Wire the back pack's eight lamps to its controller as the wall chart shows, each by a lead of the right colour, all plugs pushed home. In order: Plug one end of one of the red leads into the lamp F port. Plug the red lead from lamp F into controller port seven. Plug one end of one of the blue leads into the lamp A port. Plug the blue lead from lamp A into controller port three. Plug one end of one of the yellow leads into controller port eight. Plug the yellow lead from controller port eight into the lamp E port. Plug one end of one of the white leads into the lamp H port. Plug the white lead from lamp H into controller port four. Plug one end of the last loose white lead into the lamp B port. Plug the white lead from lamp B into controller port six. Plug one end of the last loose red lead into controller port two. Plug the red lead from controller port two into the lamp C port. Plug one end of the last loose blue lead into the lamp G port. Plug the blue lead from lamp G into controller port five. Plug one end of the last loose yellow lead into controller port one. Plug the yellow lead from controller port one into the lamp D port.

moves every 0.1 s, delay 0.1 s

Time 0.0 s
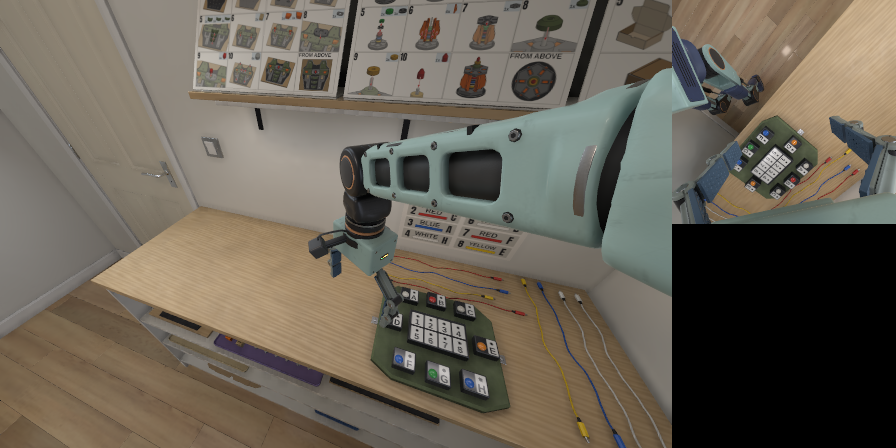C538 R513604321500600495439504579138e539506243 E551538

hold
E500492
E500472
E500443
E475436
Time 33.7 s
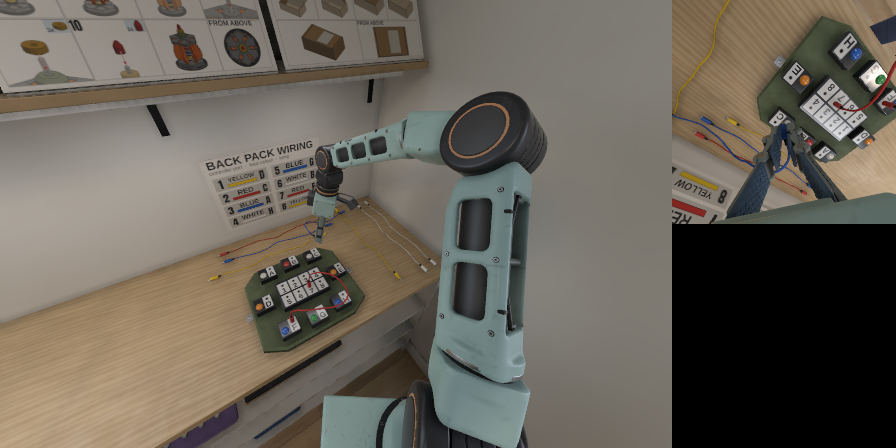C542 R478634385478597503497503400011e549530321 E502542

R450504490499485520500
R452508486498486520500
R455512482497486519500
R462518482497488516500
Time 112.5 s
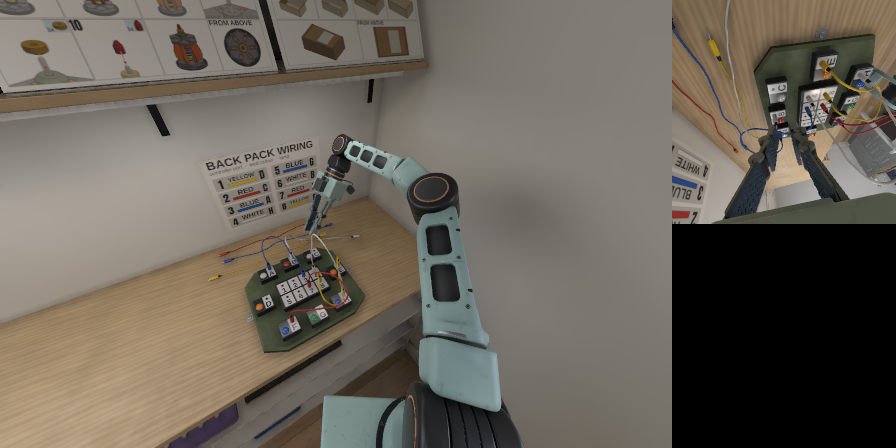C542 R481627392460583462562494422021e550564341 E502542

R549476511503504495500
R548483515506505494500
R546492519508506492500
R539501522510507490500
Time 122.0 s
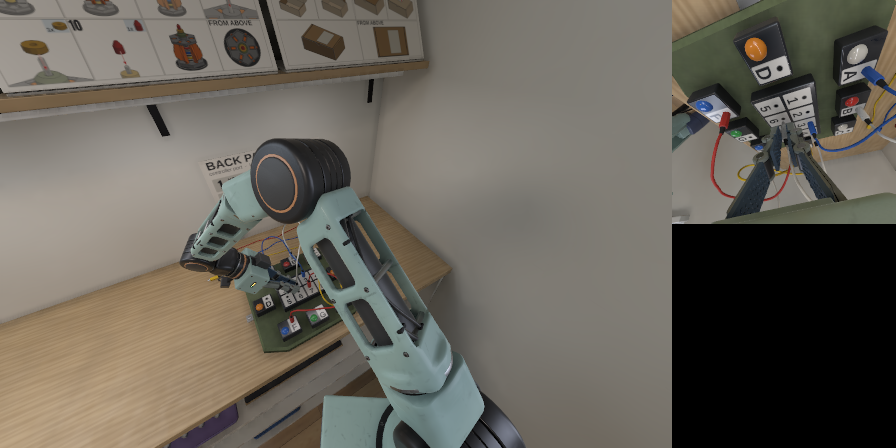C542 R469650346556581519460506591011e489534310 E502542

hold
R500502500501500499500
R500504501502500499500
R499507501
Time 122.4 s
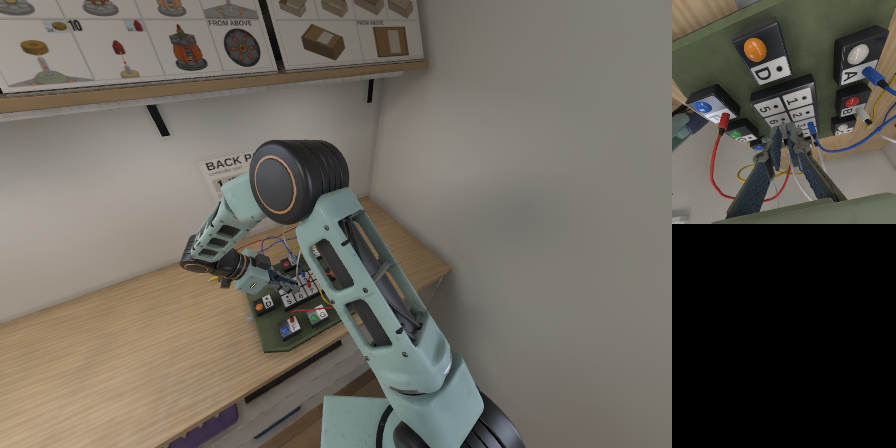C542 R469650347557580520460505591011e488535310 E502542

R500510500501500500500
R500511500
R500512500
R500511501
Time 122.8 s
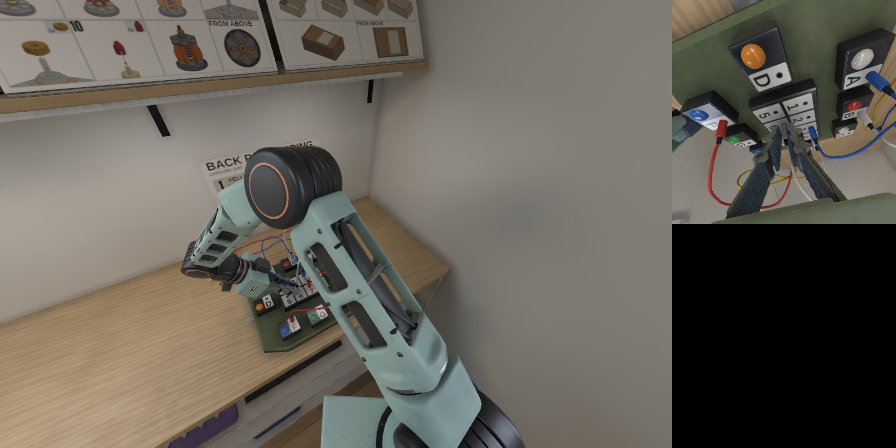C542 R469654347558579521460504592011e486537311 E502542

hold
R500504500
R500502500
R500501500
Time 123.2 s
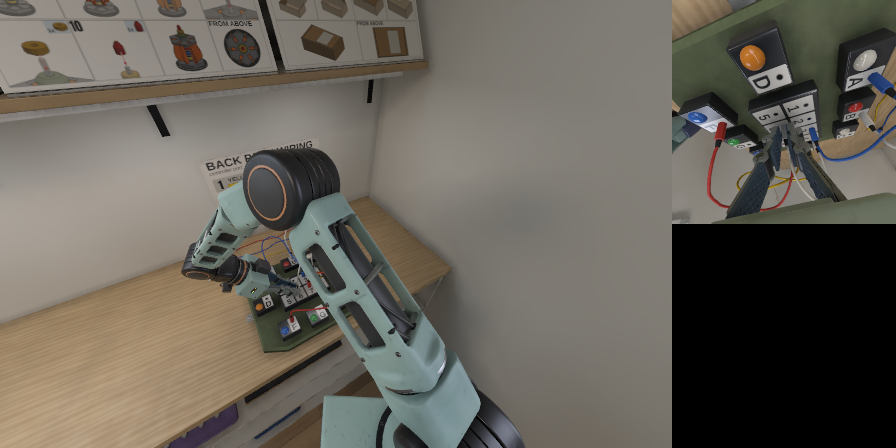C542 R469654347557579521460504592011e486537311 E502542

hold
hold
R500500500
R500499500
hold
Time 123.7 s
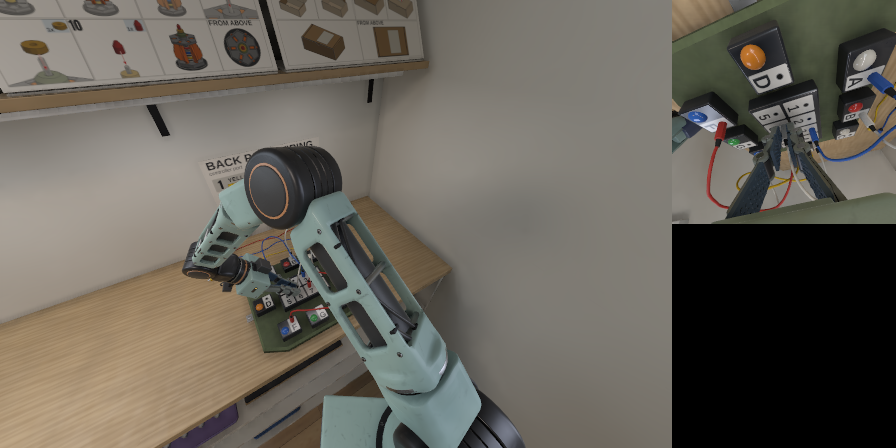C542 R469654347557580521460505592011e487537311 E502542

hold
R500501500
R500503500500500500514
R500503500500500500510
hold
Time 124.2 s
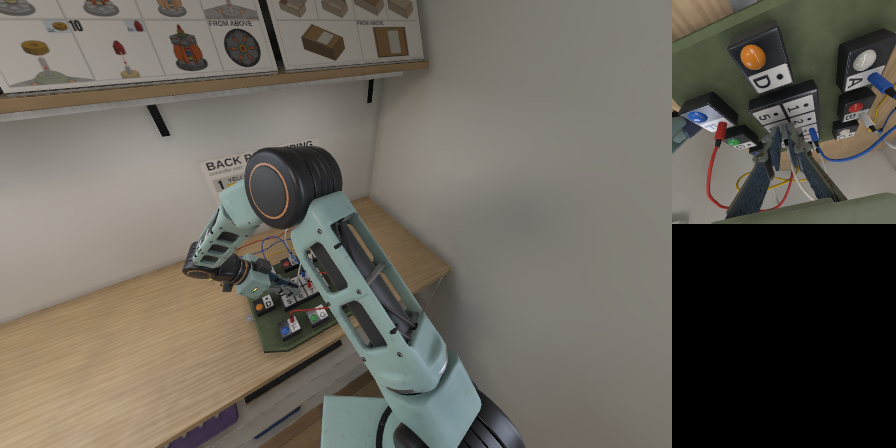C542 R469654347557580521460505592019e486537311 E502542

hold
R499499500
R498494500
R495487498
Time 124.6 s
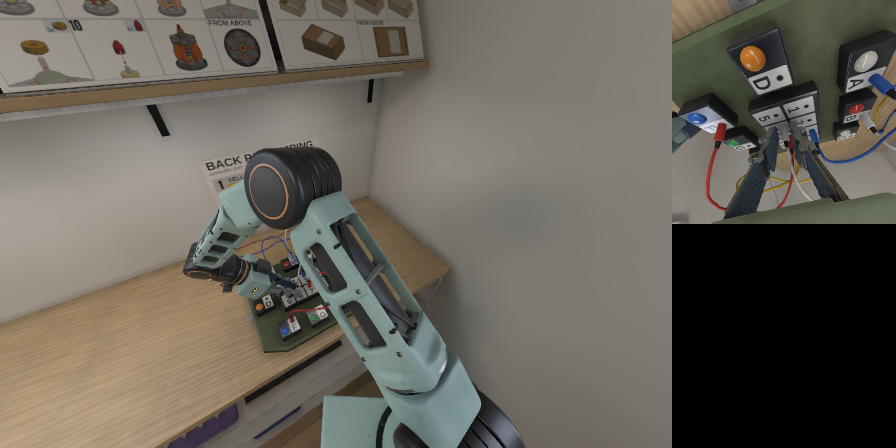C542 R469653347557580521460505592021e487537310 E502542

R491478497e504493496
R487472496
R483464497500501501500
R479458498500502501500
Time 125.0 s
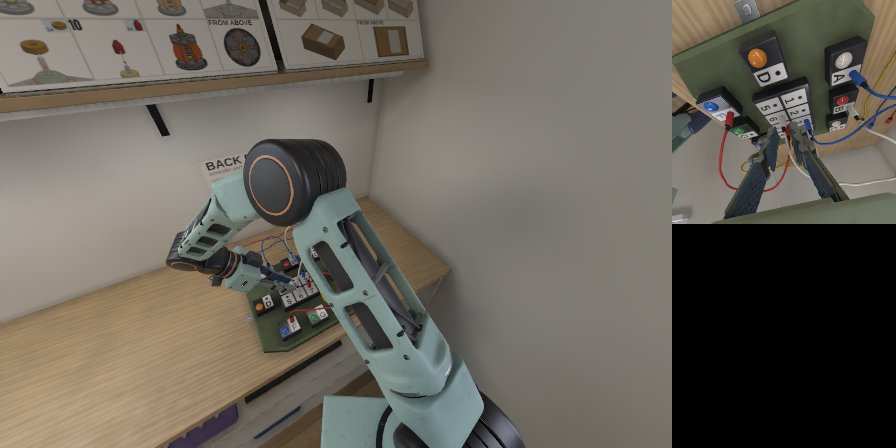C542 R463641345556580521460504592021e488533307 E502542

R474454498500503503500
R470455497500504504500
R465456498500504507500e499496494
R461460499500504511500e499498497
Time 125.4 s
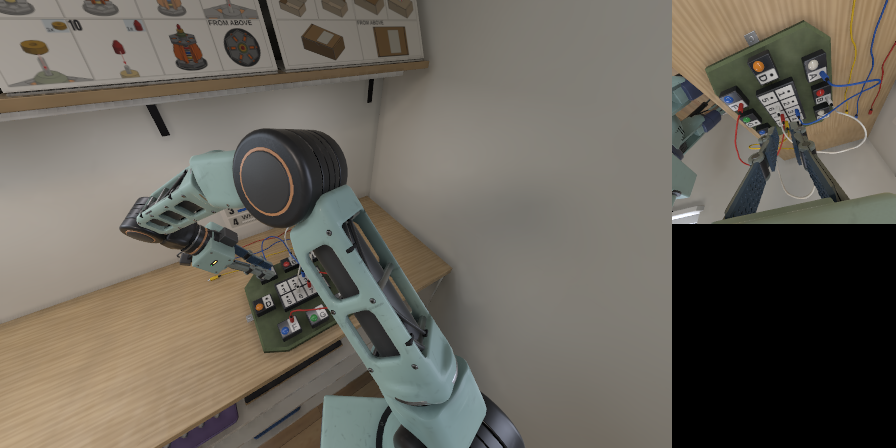C542 R448620344549585518465501594021e488529303 E502542

R459468501500505515500
R456477502500504518500
R456488506500503520500
R460498511500502522500
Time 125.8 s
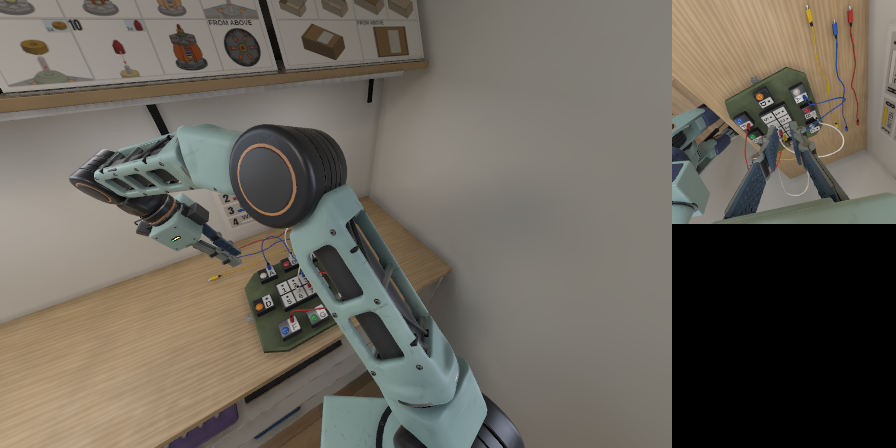C542 R431612345529594515471493595021e488528302 E502542

R464508517500501523500
R467515522499500524500
R470521527497500524500e520504522
R475524533495500524500
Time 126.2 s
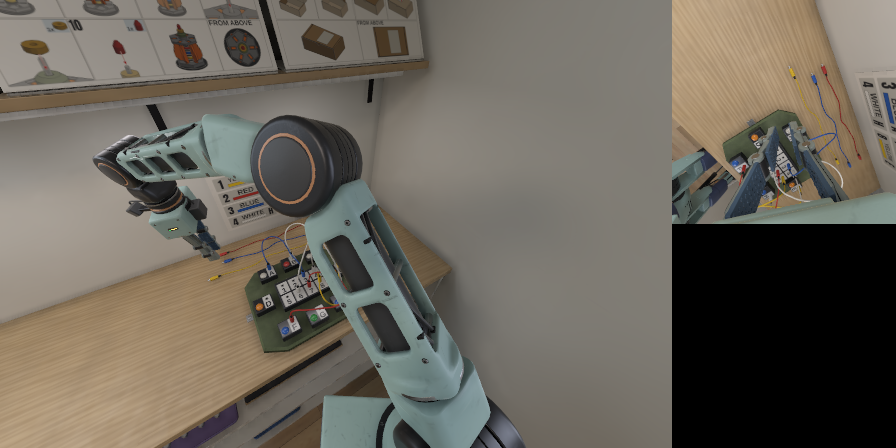C542 R414619356492599512476486596021e494529308 E502542

R480527539494500523500
R484529543493500522500
R488531546491500521500
R493533548491501521500
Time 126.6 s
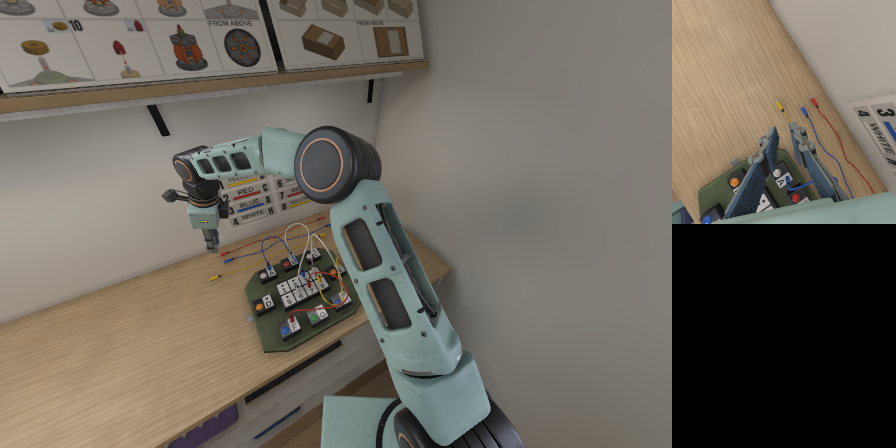C542 R407630371465594503480490597021e502540323 E502542

R497535547491501520500e525553543
R500537545491501519500
R501539540492502517500
R501539533494502514500
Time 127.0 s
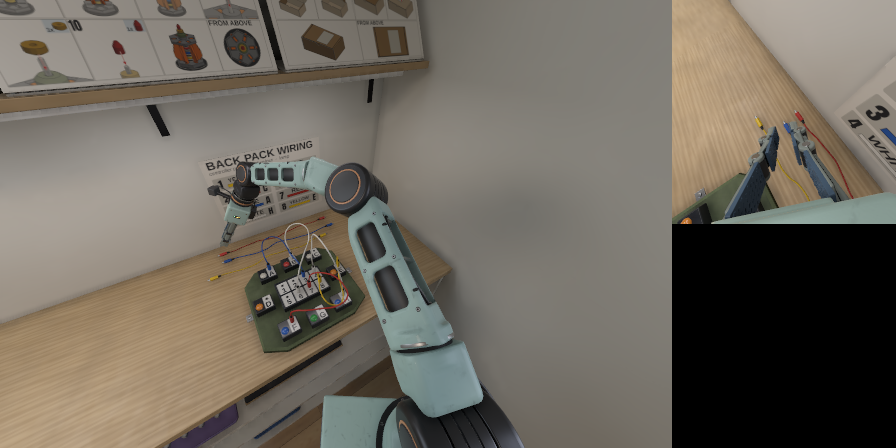C542 R405647391440579491484499599021e510564339 E502542

R499535523496502510500
R497530514497502507500
R497520507
R498512503
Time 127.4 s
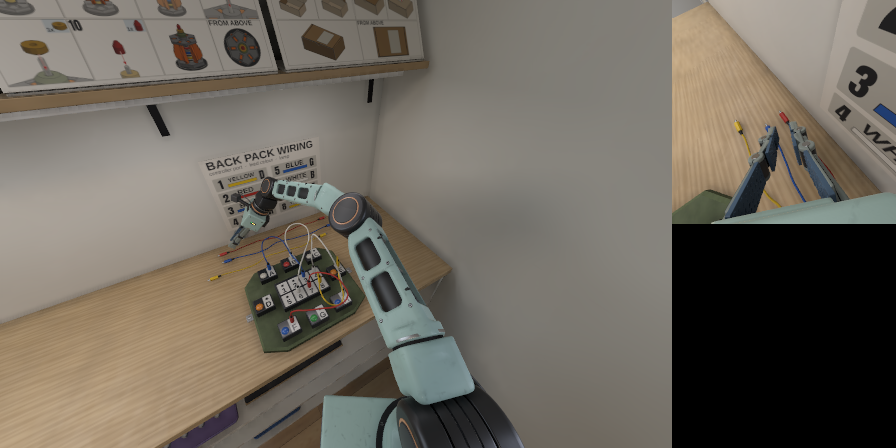C542 R404657396433574489485502599021e510580342 E502542

hold
hold
R500501500500500500500
hold
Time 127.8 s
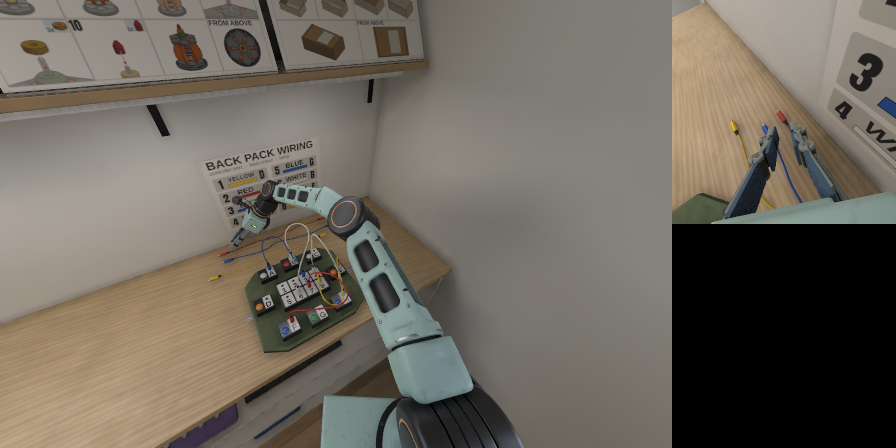C542 R404658397433574489486501599021e509581342 E502542

hold
R496502499500500502505
R492505498499499505500
R486509497499498508500
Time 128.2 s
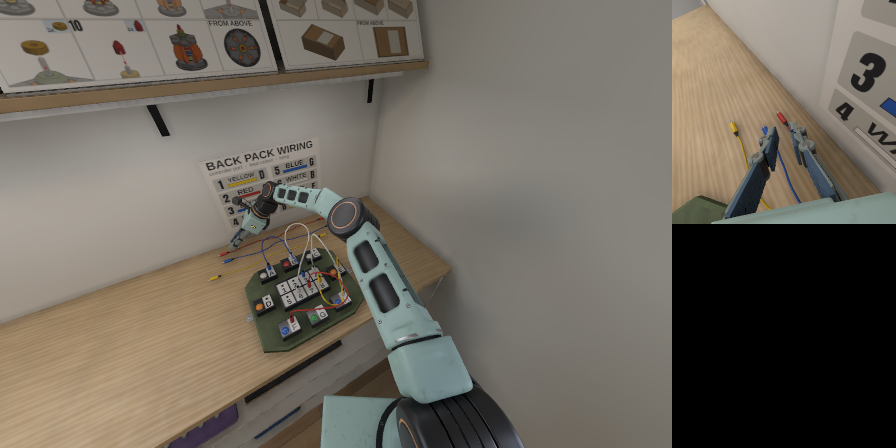C542 R402659397431571488485501599026e509583343 E502542

R482510497499498510500
R481512497498499510500
R483512499498499510500
R488512499499499507500
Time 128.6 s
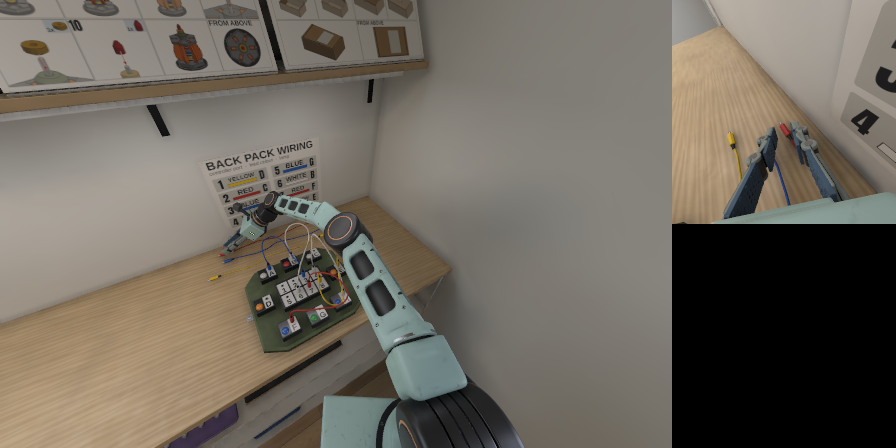C542 R394663395422560485482501598026e505595342 E502542

R492512499500500504500
R496509500
R498506500
hold
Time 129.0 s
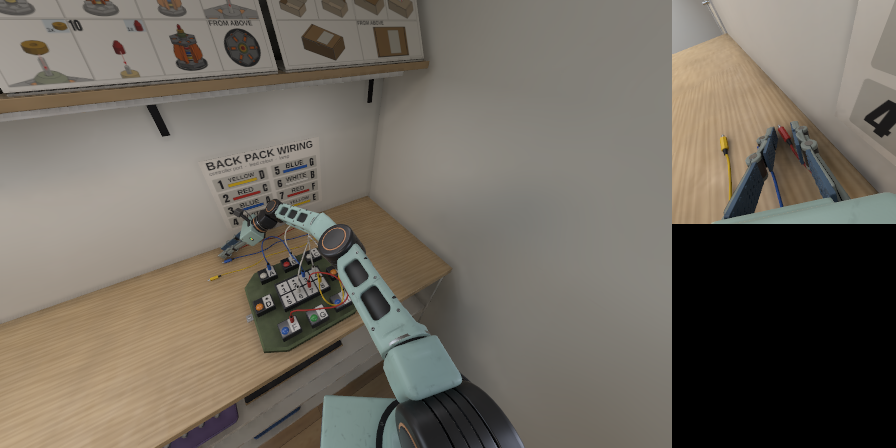C542 R392667395419557485482501598026e503600341 E502542

hold
hold
R500500500500500500474
hold
hold
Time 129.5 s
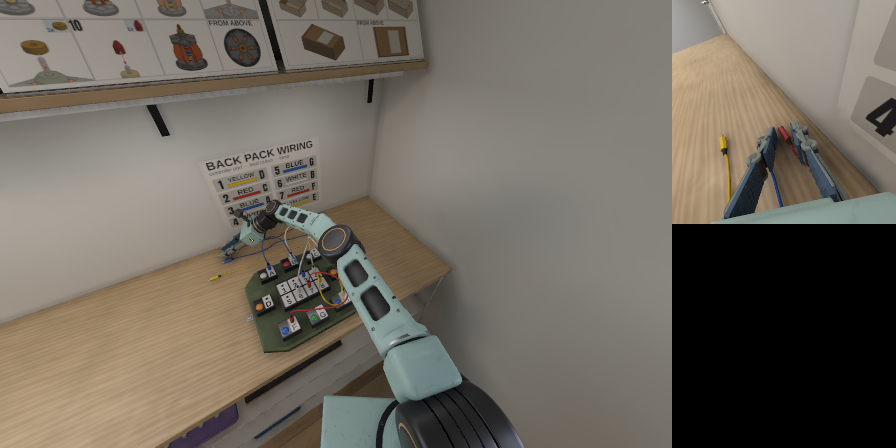C542 R391668395419557485482501598016e503600341 E502542

hold
hold
hold
hold
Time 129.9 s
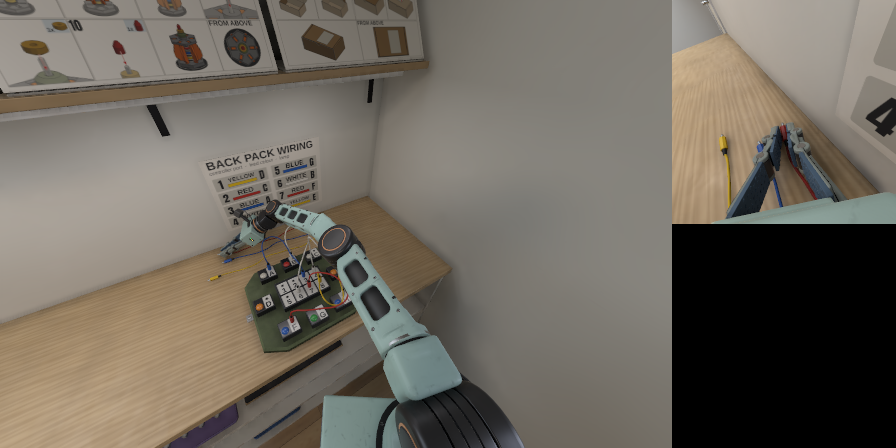C542 R391668395419557485482501598011e503600341 E502542

hold
R500495500
R500489500500500499500
R503479497501499496500
R505470492503498491500e508463504
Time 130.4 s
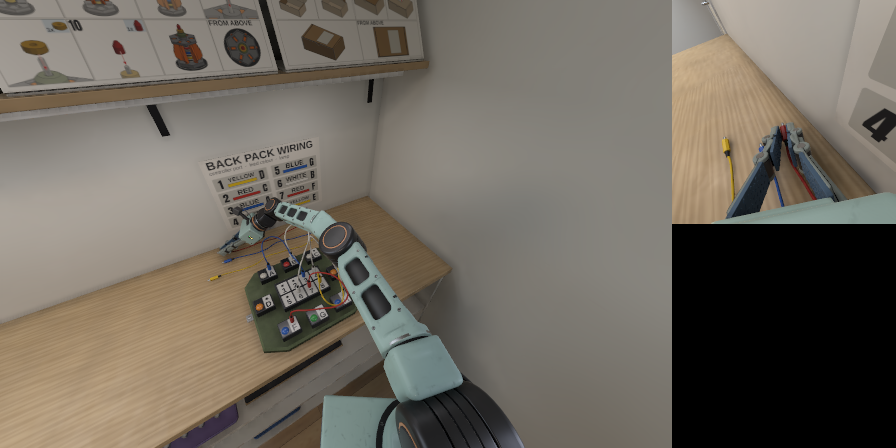C542 R392663394421559485481500598011e505595341 E502542

R508467488504497485500
R510469484505496481500
R510476481506495478500
R511482480507495477500
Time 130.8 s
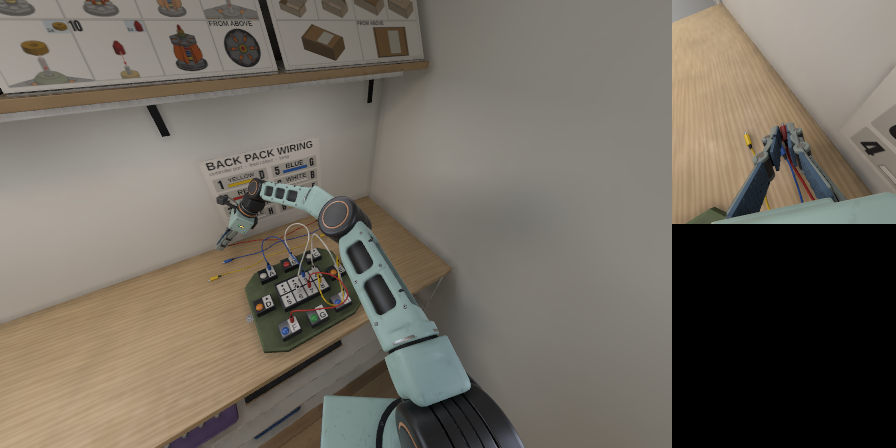C542 R397650388440579487476498597011e502575339 E502542

R512487477507495477500
R514491476508495477500
R516495474508494477500
R518498472508493478500
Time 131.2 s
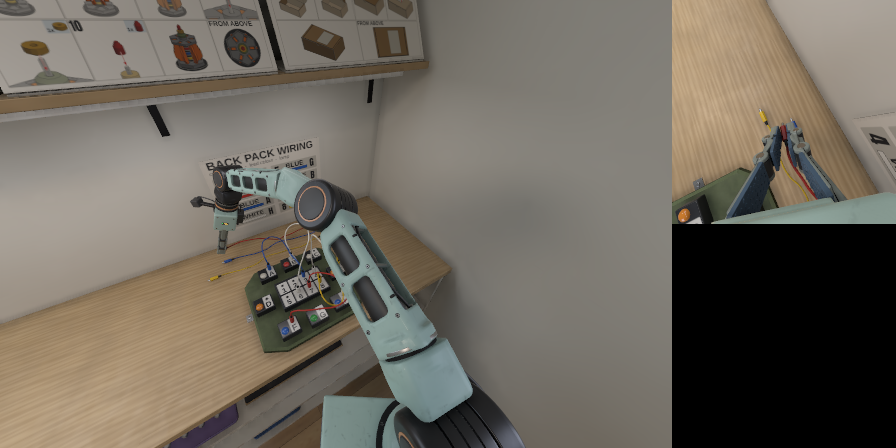C542 R404646379470595493468496595011e493560330 E502542

R519499470508493478500
R520499469509494478500e480481477
R521500467510494478500
R524500464511494478500
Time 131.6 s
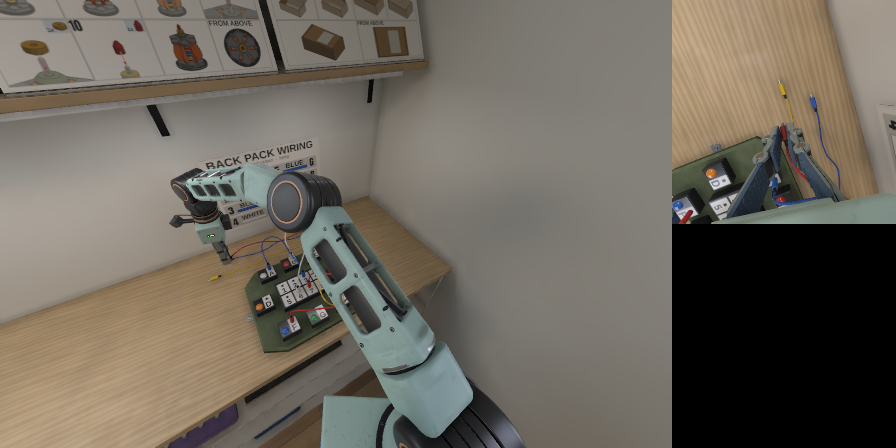C542 R415645364505600508457495590011e485550320 E502542

R529498463511494479500
R535498463510494480500
R542497469510495482500
R546497477509496484500e504477481
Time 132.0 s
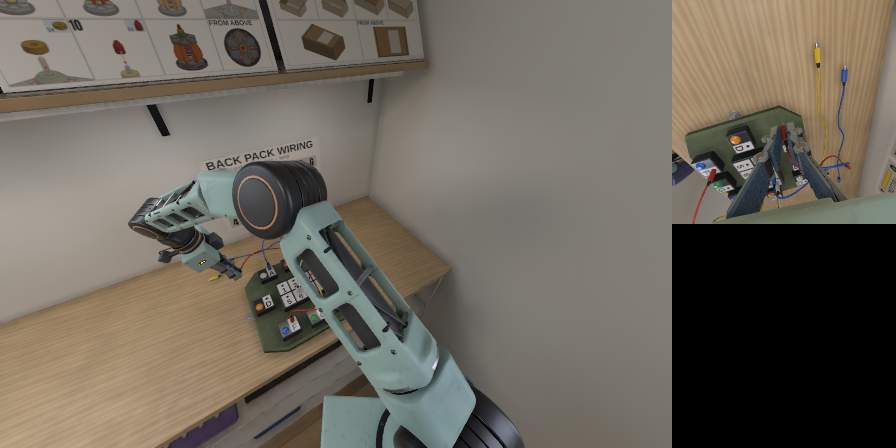C542 R429644352527593523449494586011e482538308 E502542

R548498486507497487500e508481488
R546499496505499490500e510485492
R540501505504500492500e509490496
R536502511503500494500e509493500
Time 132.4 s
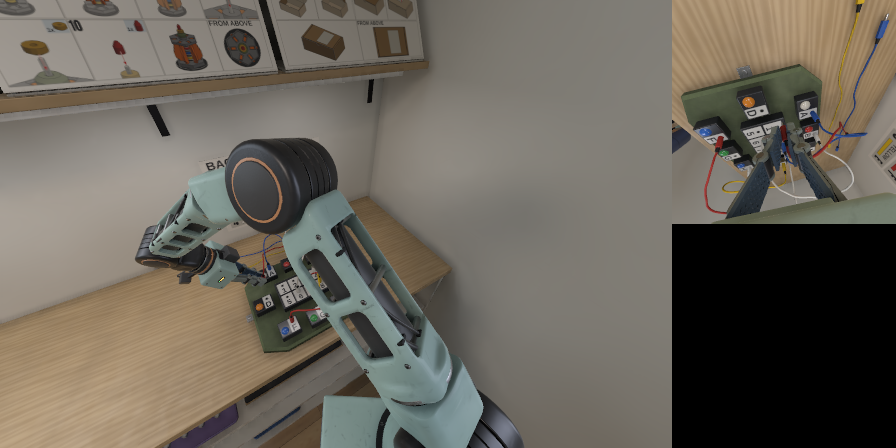C542 R449643350540586532446494584011e486531304 E502542

R532503514502500495500
R529505514502500496500
R523507512502499497500
R517508508501500498500
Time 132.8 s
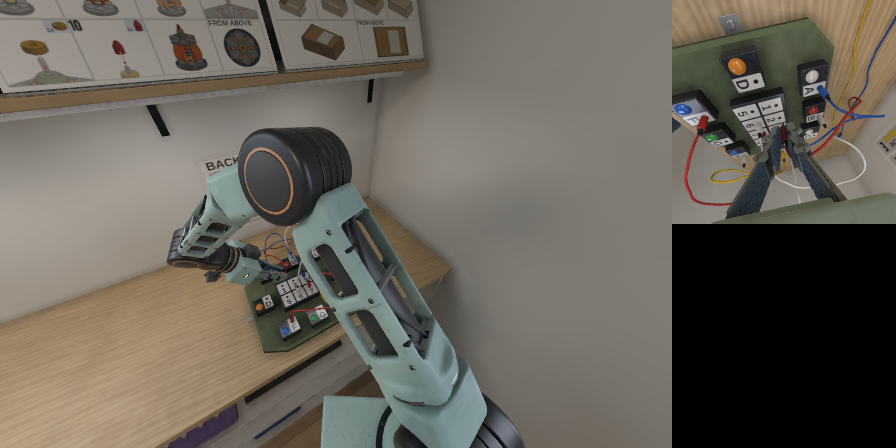C542 R462645356545582535445495583011e489529305 E502542

R509511504
R503513502500500499500
R501511500
R500507500
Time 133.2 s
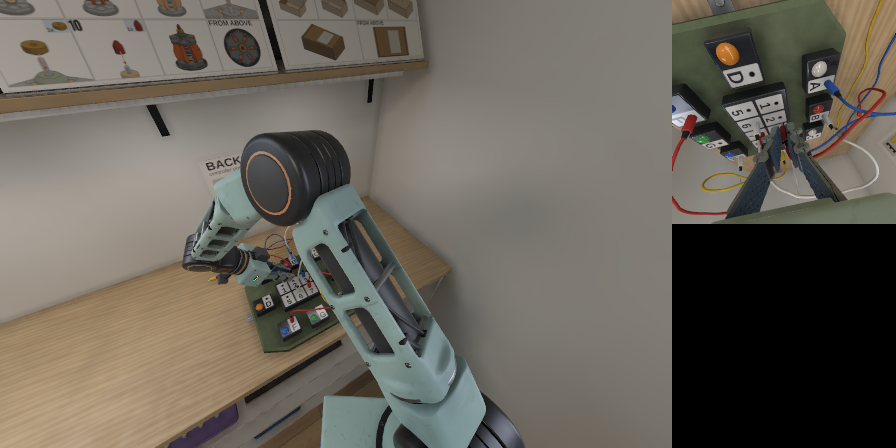C542 R464650356546581535445495583011e488531306 E502542

R500503500
hold
hold
hold
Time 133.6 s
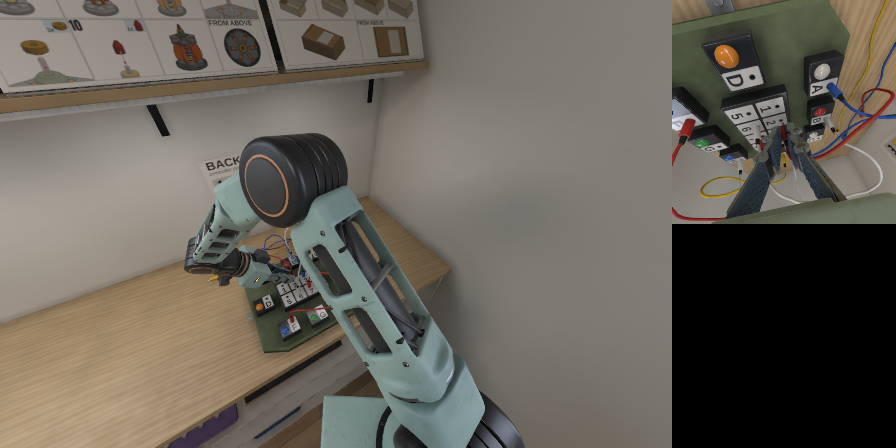C542 R464650357546581535445495583011e488532306 E502542

R500502500499500499500
R500505500497500497500
R500508500
R500510500
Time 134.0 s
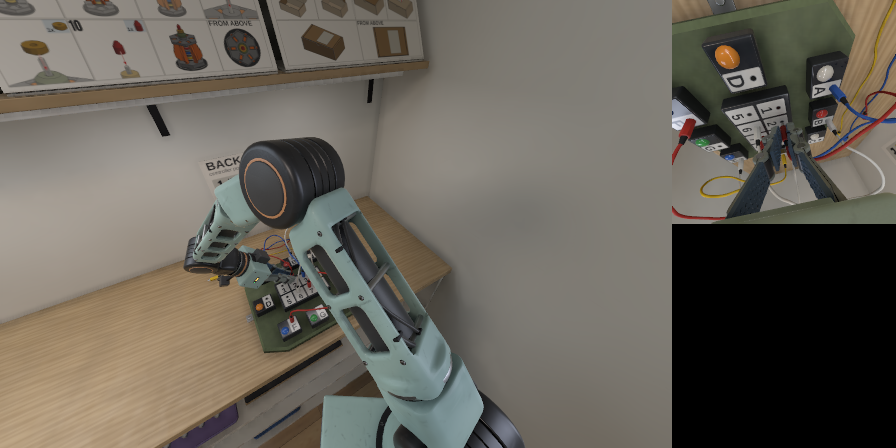C542 R464652356548581533445499583011e487534308 E502542

R500511500
R500512500
R500511500
hold
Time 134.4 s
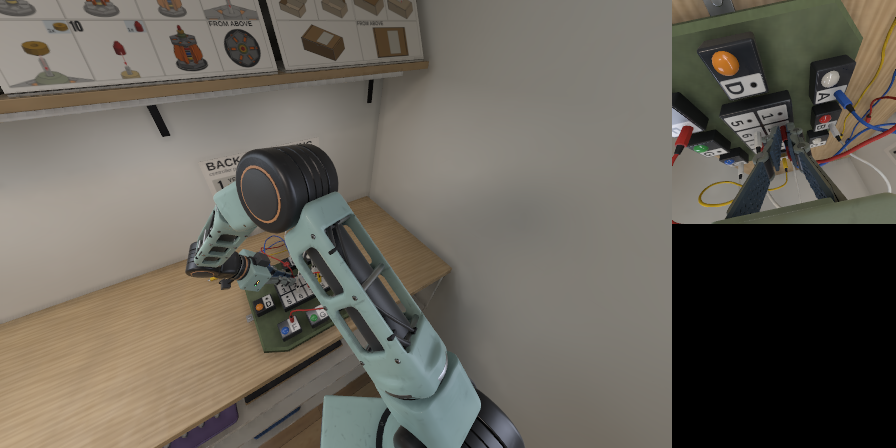C542 R464654357549580534445499583011e485536309 E502542

R500504500
R500502500
R500501500
hold
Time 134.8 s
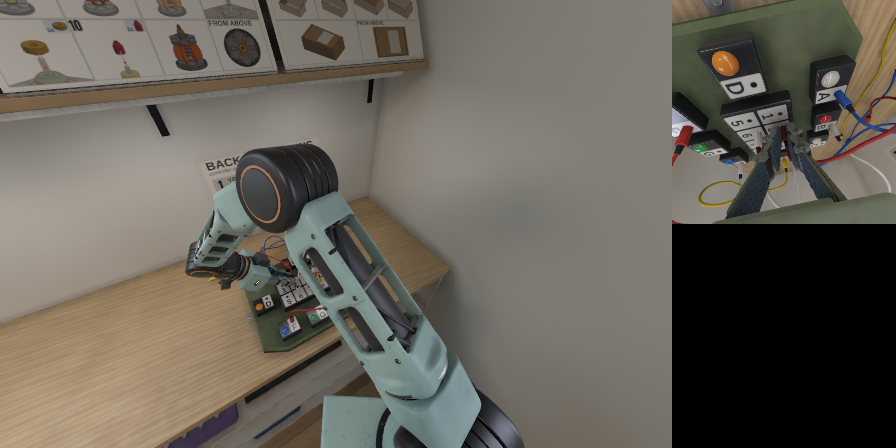C542 R464654356549581533445499583011e485535308 E502542

hold
R500500500
R499499500
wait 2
R499501500
R499502500500500500514
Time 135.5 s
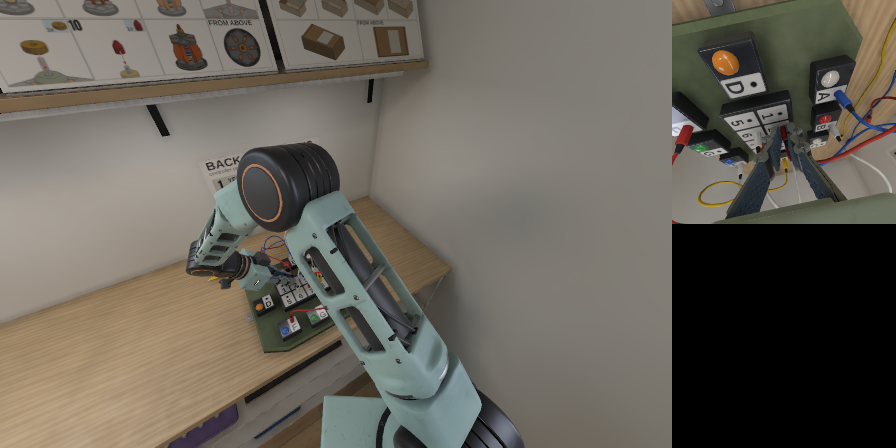C542 R464654357549581533445499583012e485535308 E502542

R499503500500500500510
hold
hold
R501500500
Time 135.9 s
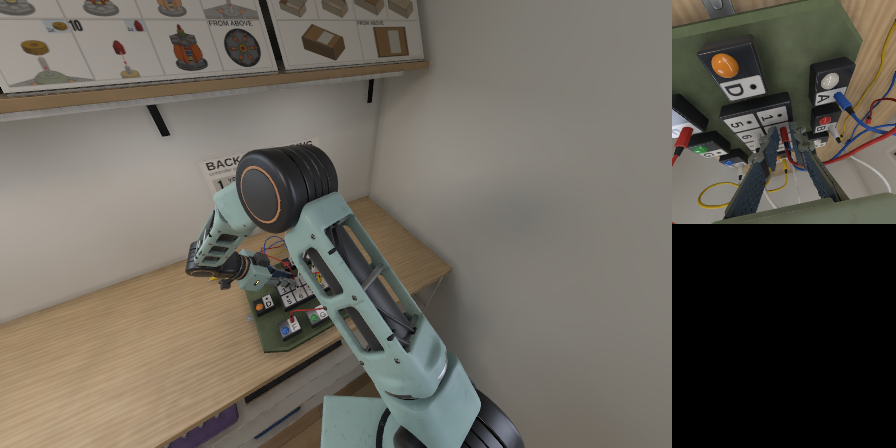C542 R464655357548581533445499583021e485536308 E502542

R499494499
R497486497e506493498
R493474493499498501500
R492464490497496501500
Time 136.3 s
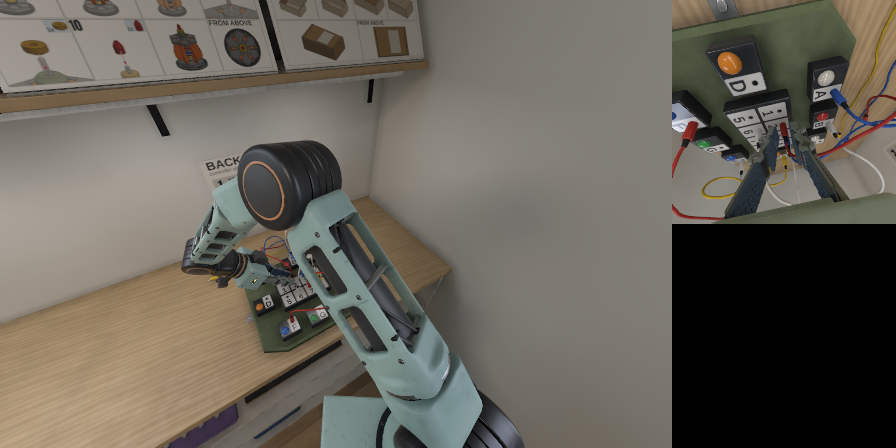C542 R462649355547581533444499583021e488532307 E502542

R494453487493492501500
R497447485490489500500
R499445486487485501500
R499449489485482501500
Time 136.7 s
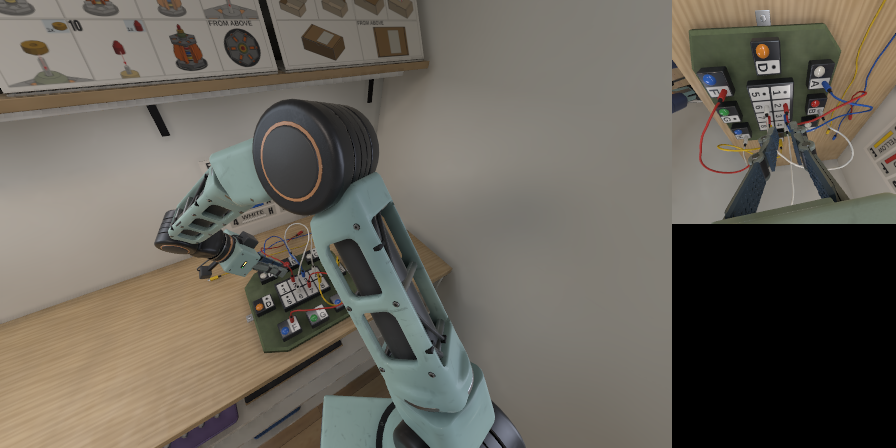C542 R460627349540587529430508571021e499520299 E502542

R500455494485481500500e528483491
R500461497486480499500e523490496
R500467503487479498500e517494499
R500471508488478497500
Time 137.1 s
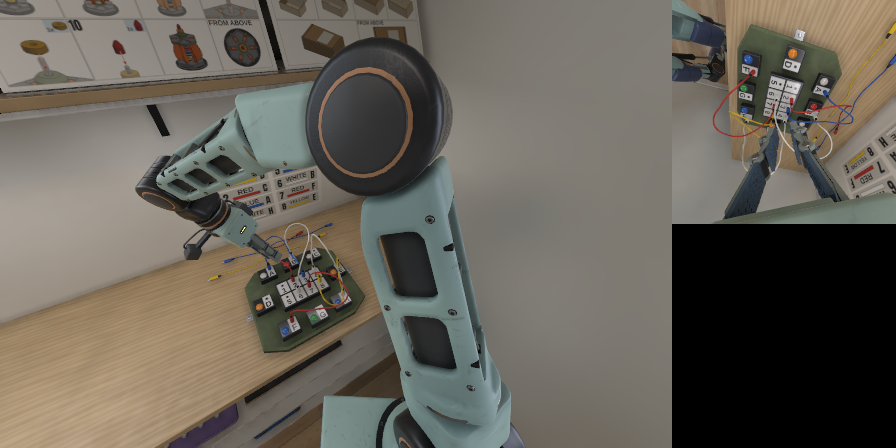C542 R459607349532592521411522540021e510514295 E502542

R502475513489477495500
R503478517491476494500
R504482521493476494500
R505487523494475494500
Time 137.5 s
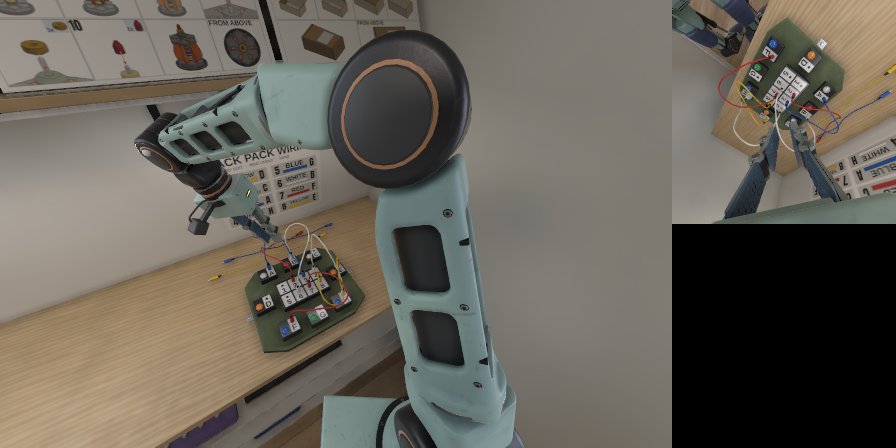C542 R460598357532592521405532502021e512514297 E502542

R505490526496475494500
R506493528498475494500
R506496528499474495500
R506499529499474495500
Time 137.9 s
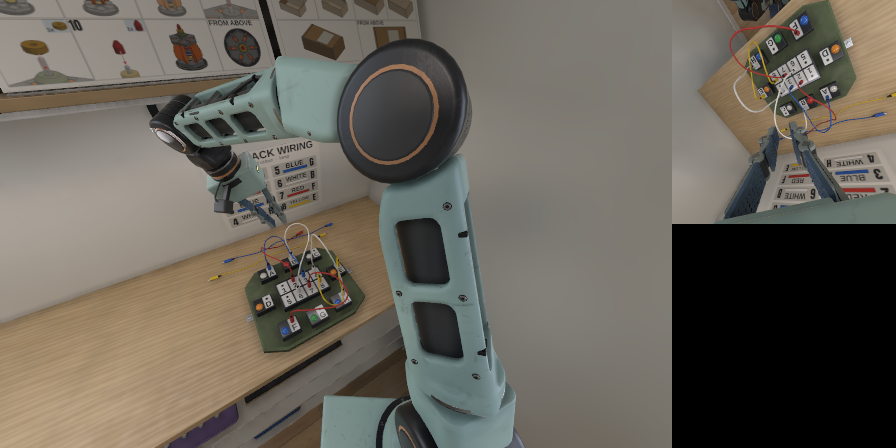C542 R462596370530591530415539466021e515515300 E502542

R506502530500474495500
R506506531501474495500
R506508531501474496500e514502508
R505509530501474497500e516503509
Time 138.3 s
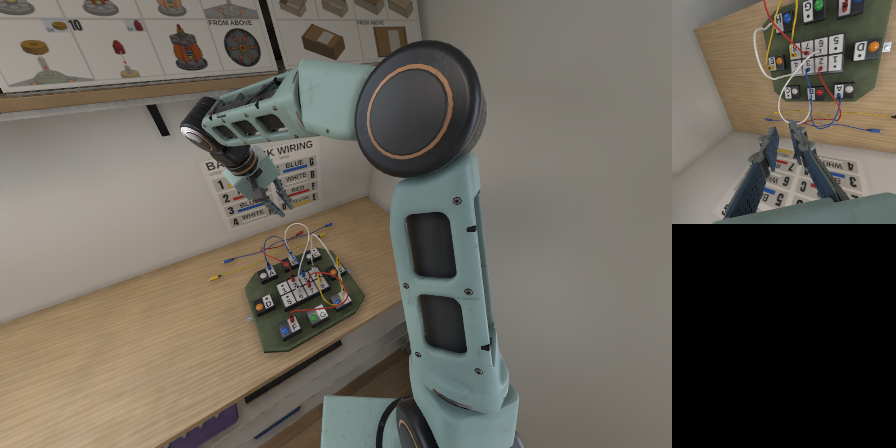C542 R464598384522589540437545436021e519516303 E502542

R505513531500474497500
R504516530500474497500
R503518529499474497500
R502520528498475497500
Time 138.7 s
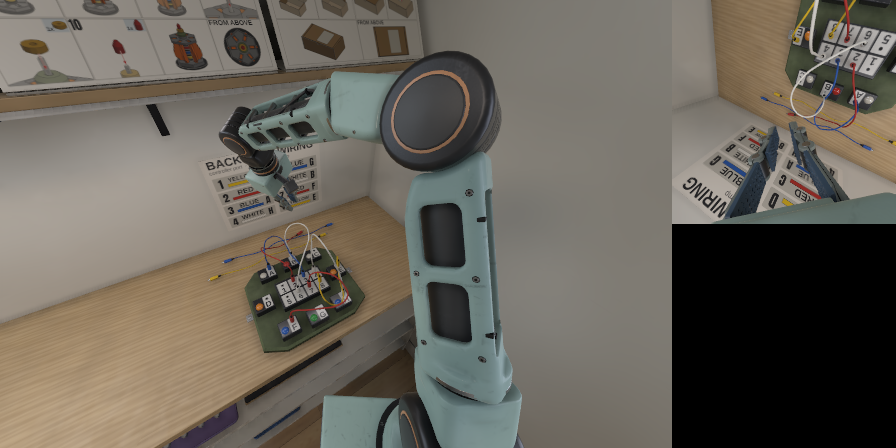C542 R464605397510589545469546417021e526518309 E502542

R501523528497475497500
R499524527497475497500
R497524524496476496500
R495524522494477494500
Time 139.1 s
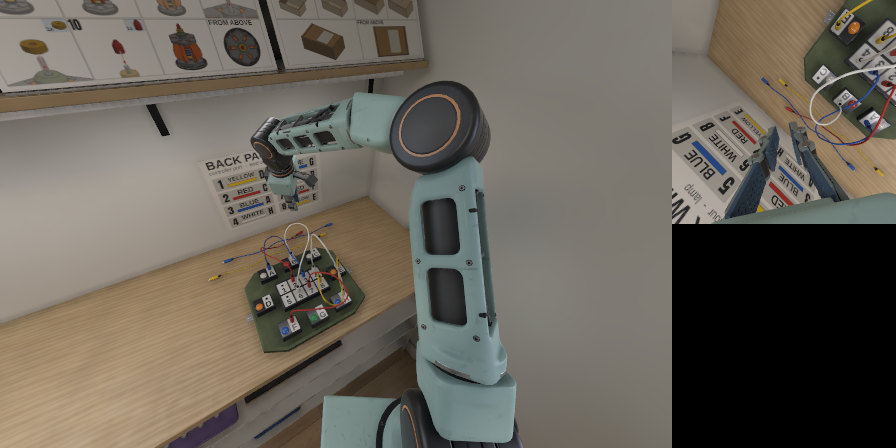C542 R463615406500591542500542409021e530527320 E502542

R493525521493478492500
R491527520493478491500
R490528517494479489500
R489530514494479488500
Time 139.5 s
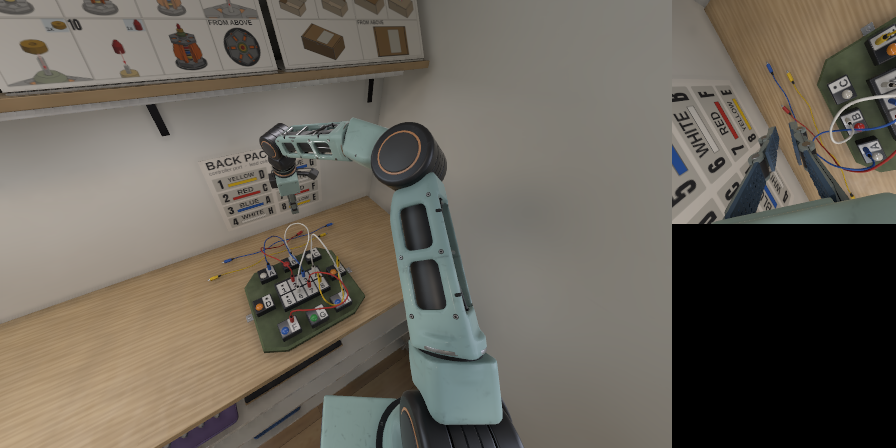C542 R459627414501595531535529411021e524544332 E502542

R489533512495479487500
R490535509496479486500
R490539505497479486500
R490542503498481486500
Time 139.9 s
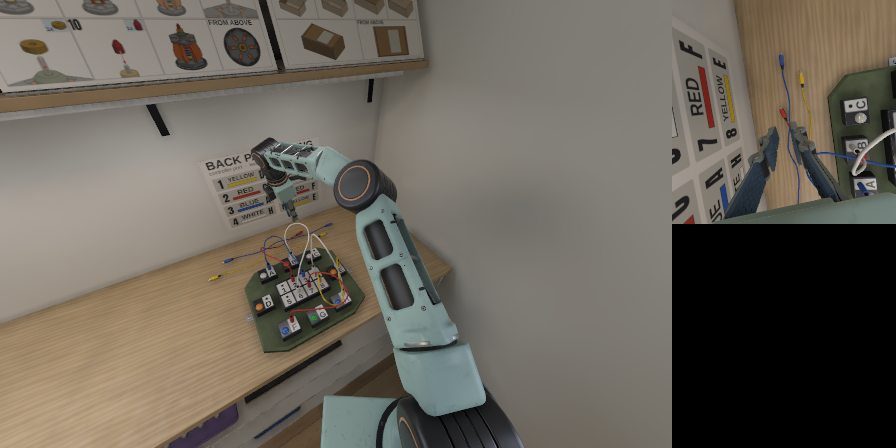C542 R455645417513596525568509428021e509561338 E502542

R493538502499485489500e477532503
R495531501500490492500
R499521501501495496500
R500512500501498499500
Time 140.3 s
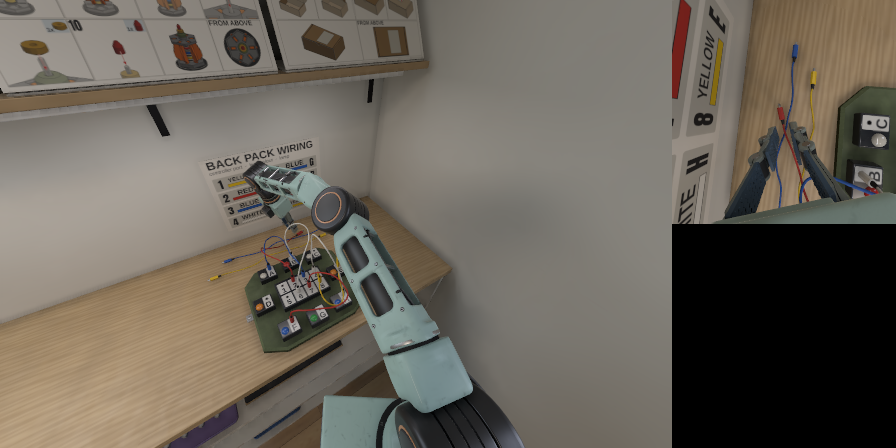C542 R453657417520595526577501437021e501572338 E502542

hold
hold
hold
hold
R500501501502500498500
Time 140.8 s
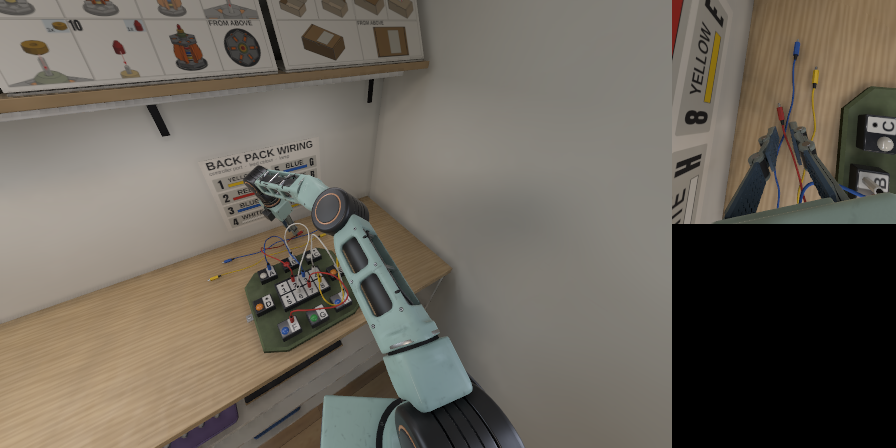C542 R454658417519595526578502437021e502572338 E502542

R501502502505501496500
R501503503509502492500
R502504504513502489500
R501505503515502488500
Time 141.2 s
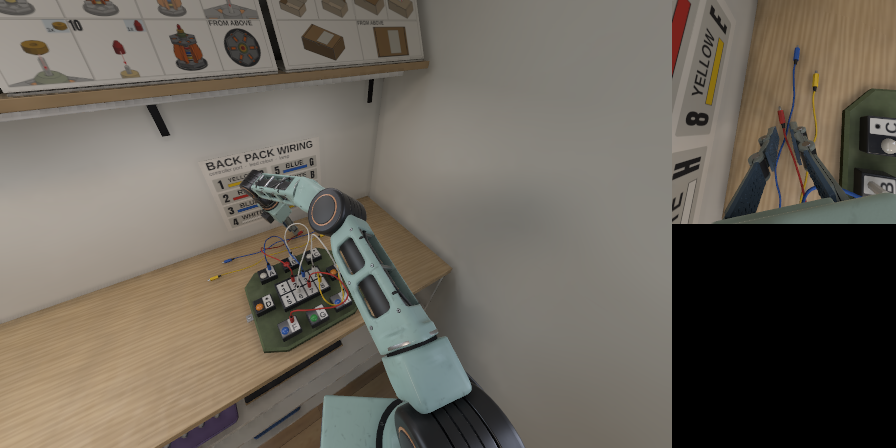C542 R455660419530588537577501436021e497572336 E502542

R502506504515502487500
R503506504515502487500
R502507504515502487500
R503507504513502488500
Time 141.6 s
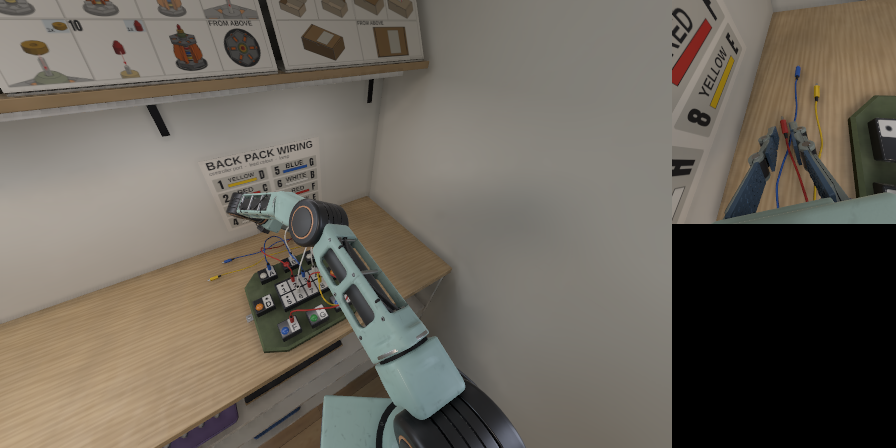C542 R457662422547570554575501434021e487576332 E502542

R502508504511501490500
R502508503508501493500
R502509502
R502508502501500499500
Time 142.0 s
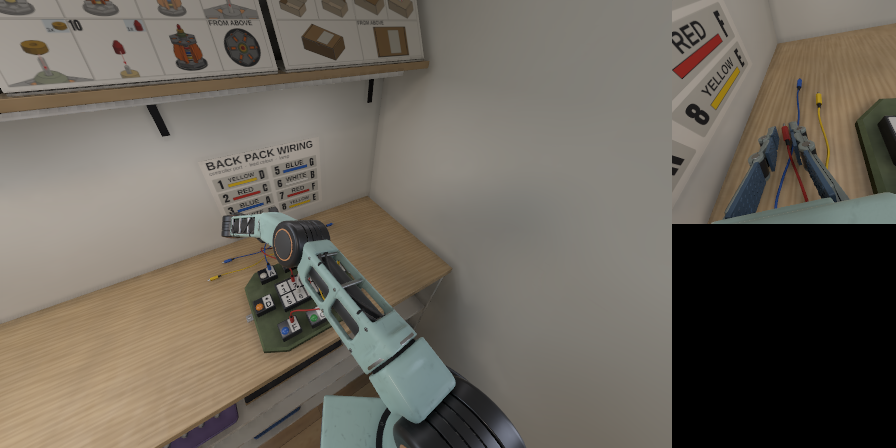C542 R458665423555558560574501432021e481585329 E502542

R502506501
hold
hold
hold
